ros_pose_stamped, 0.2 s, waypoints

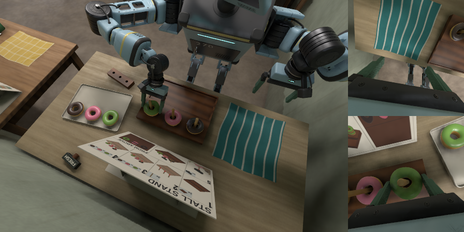R 527 -188 860, 50 -3 -86, -6 -100 0, 80. L 402 261 1025, 0 0 -100, 0 -100 0, 110. Base. Camera 821 25 1509, -40 -14 -91, -34 94 0
right_pose: {position: {x: 0.5272, y: -0.1880, z: 0.8595}, orientation: {x: 0.965, y: -0.030, z: 0.261, w: 0.008}}
right_gripper: {position: 0.0797}
left_pose: {position: {x: 0.4023, y: 0.2609, z: 1.0253}, orientation: {x: 1.000, y: 0.000, z: 0.001, w: 0.000}}
left_gripper: {position: 0.1100}
base: {forward: 0.0000, left: 0.0000, turn_left: 0.000}

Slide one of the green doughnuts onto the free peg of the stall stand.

right_pose: {position: {x: 0.5274, y: -0.1881, z: 0.8498}, orientation: {x: 0.965, y: -0.030, z: 0.262, w: 0.007}}
right_gripper: {position: 0.0785}
left_pose: {position: {x: 0.4021, y: 0.2609, z: 1.0251}, orientation: {x: 1.000, y: 0.000, z: 0.001, w: 0.000}}
